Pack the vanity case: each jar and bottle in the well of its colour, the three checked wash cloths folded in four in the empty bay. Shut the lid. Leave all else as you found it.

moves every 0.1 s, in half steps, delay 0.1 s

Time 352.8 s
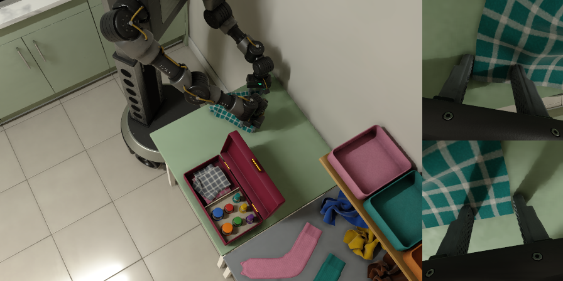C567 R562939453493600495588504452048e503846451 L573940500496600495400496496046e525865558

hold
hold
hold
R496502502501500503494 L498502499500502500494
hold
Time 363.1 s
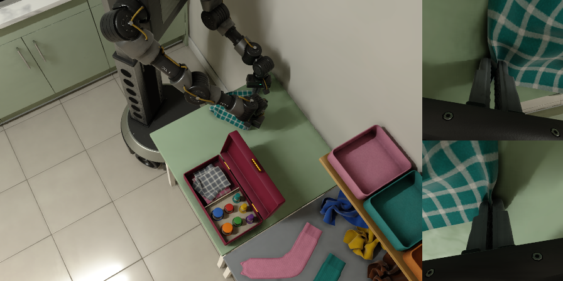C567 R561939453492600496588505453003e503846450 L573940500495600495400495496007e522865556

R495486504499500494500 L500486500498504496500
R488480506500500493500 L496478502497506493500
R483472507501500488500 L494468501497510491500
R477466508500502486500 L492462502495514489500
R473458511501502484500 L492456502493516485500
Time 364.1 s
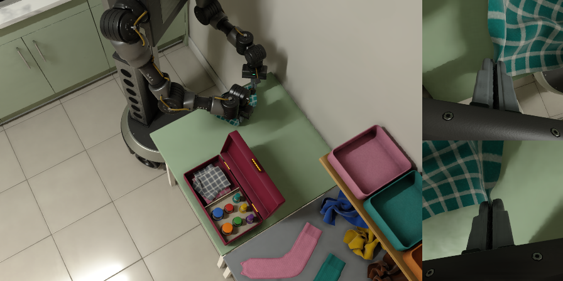C567 R552924457514599496586486451003e476863449 L570923501511598486402513516003e514870567

R462458503499508487500 L488460496492522487500
R462458503501508488500e447524576 L488462496492520487500
R460458501501508488500e446522584 L486460495492520487500
R457460502498508489500e445516579 L487460494494522488500
R457458502496508488500e447512566 L486460493494522488500
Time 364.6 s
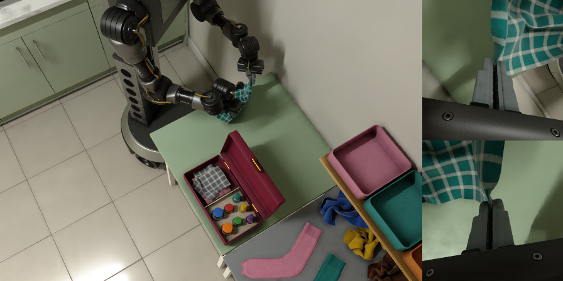C567 R542913457525597496581476446003e462870465 L567912499519595477409526533003e509871573

R457458502498510489500e446508560 L486460493495522487500
R462458503499512487500e450504551 L486458493496522485500
R462456505497512486500 L485458494496522485500
R461456507496512485500e446502526 L485458494496522485500
R462456510497512486500e442502513 L485458494496524485500
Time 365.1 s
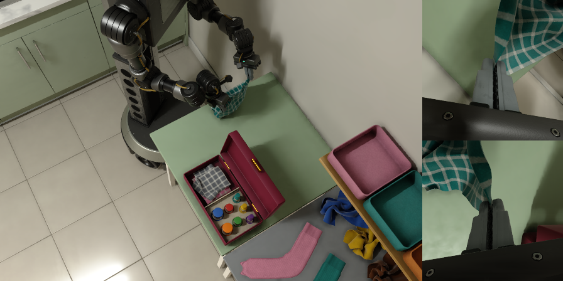C567 R531902458536593491572466440003e449871480 L563901498525591468421538548003e506872575

R464456509497512486500 L485458494496524485500
R464456509497512486500 L486458493496522485500e486502510
R465456512497514486500 L489458492496520485500e493502510
R467458516496514488500 L490458493497520486500e492500502
R469460517495514487500 L491460496497518486500e489498495
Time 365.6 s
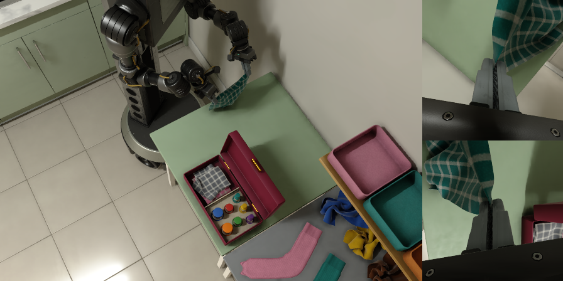C567 R522891461546587484560456433003e435872483 L559890496530586459438550561003e502872577

R470462516495512487500e466502464 L492464494499516487500e487500491
R474468513497510491500e472502466 L493470495501514488500e490500490
R479476512497508493500 L496476495500512490500
R489484509499506494500 L497484498
R494490508 L500492500499504497500
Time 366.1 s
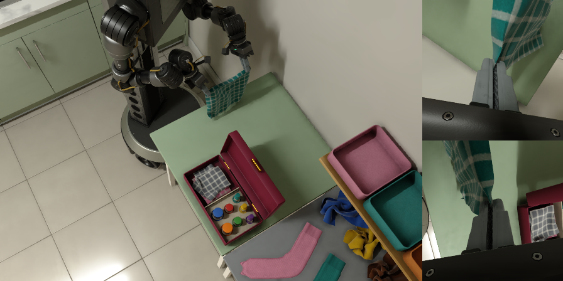C567 R514882465552582476548448429003e428872477 L557882495533583454453556568003e500872575

L500496500
hold
hold
hold
hold
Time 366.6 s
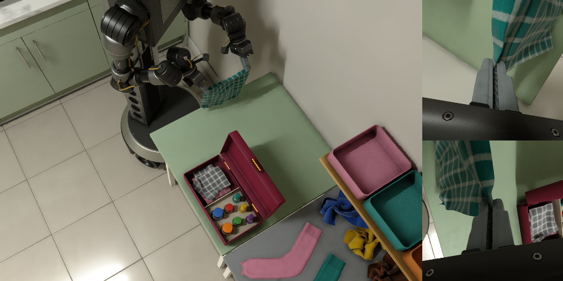C567 R514880466553581475547447429003e427871477 L557880495533582453455557569003e499872574

hold
hold
hold
hold
hold
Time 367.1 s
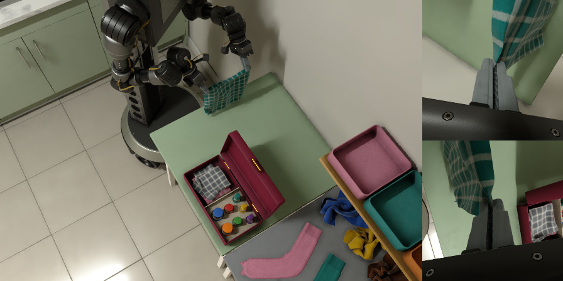C567 R514880466553581475547447429003e427871477 L557880495533582453455557569003e499872574

hold
hold
hold
hold
hold
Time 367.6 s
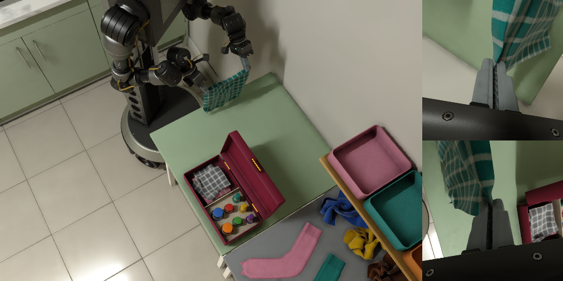C567 R514880466553581475547447429003e427871477 L557880495533582453455557569003e499872574

hold
hold
hold
hold
hold
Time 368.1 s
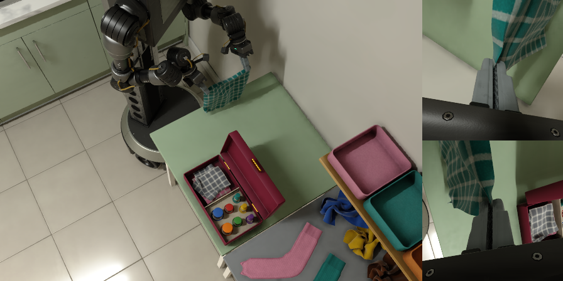C567 R514880466553581475547447429003e427871477 L557880495533582453455557569003e499872574

hold
hold
hold
hold
hold
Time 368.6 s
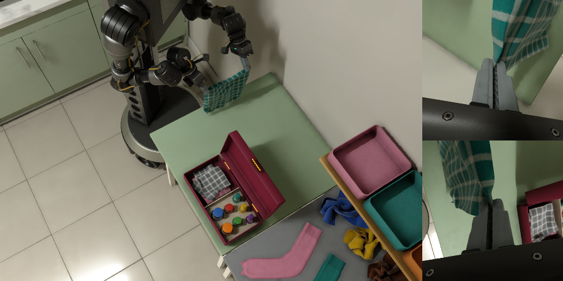C567 R514880466553581475547447429003e427871477 L557880495533582453455557569003e499872574

hold
hold
hold
hold
hold
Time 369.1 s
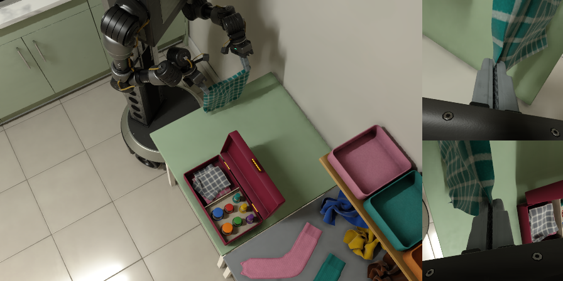C567 R514880466553581475547447429003e427871477 L557880495533582453455557569003e499872574

hold
hold
hold
hold
hold
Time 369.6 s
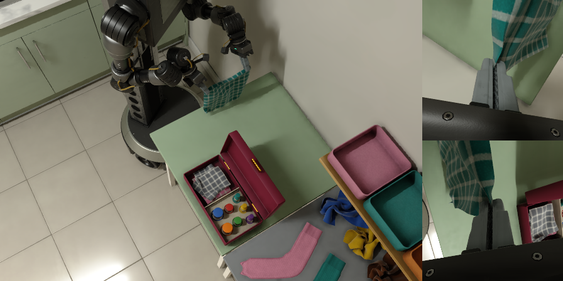C567 R514880466553581475547447429003e427871477 L557880495533582453455557569003e499872574

hold
hold
R500504500498502499500e500502486 L500504500500502500500
R500508500e502502472 L501508498502502501500
R501514498499504502500e503502463 L503514495502504504500
R502520494499504502500e507502459 L507520490502504504500
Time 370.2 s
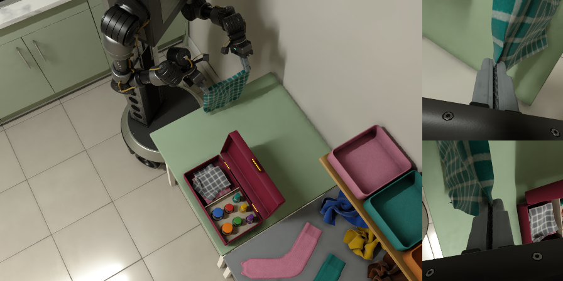C567 R514881466553580474546447429003e428872474 L557881495532582453455557569003e498872573

R506526487499506502500e509502448 L507526483504504505500
R510530482499506504500e513500439 L515528479505504503500
R515530479501504506500e515498437 L518528474505504503500
R518530474501502506500e512496440 L521528470503502502500
R519528469501502506500e515496454 L519528469503500502500
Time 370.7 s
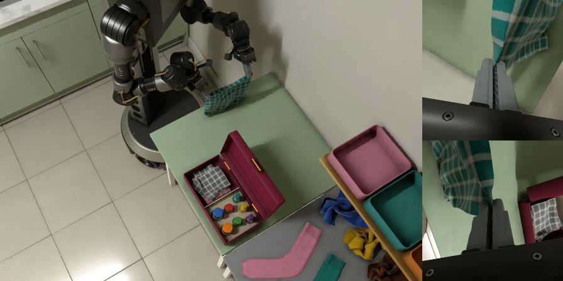C567 R516888463550582471544447427003e430872461 L560888490528585455455553572003e499871568

R519528469503502507500 L519530469503500502500
R518530471503504507500 L519530469503500502500
R518532471501504506500 L518530471503500502500
R518532471500502507500 L518532471503500502500
R516532470500502507500 L519532469503502502500
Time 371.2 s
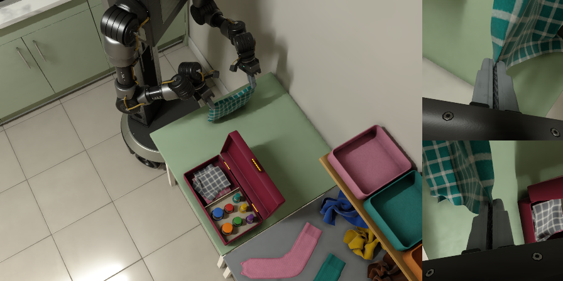C567 R520895456545585471545451425003e435871451 L564895483526587458455550574003e511870567

R518532471503502507500 L519532469503500502500
R518532471503502507500 L516530470503500502500
R518532471500504507500 L518532471504500501500
R518534471500504507500 L518532471503500502500
R518534471502502508500e525482447 L519532472503500502500
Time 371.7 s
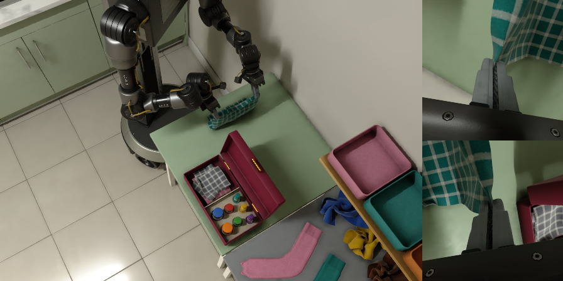C567 R525903448539588471546454424003e441869443 L569903475524589461454546576003e520868562

R518534471502502508500e524480448 L518532471503500502500
R517532473501502506500e528480453 L517532473503500502500
R515530474501502506500e529482459 L515532474503500502500
R513526478501502506500 L513526478503500502500
R511522481501502506500 L511520481
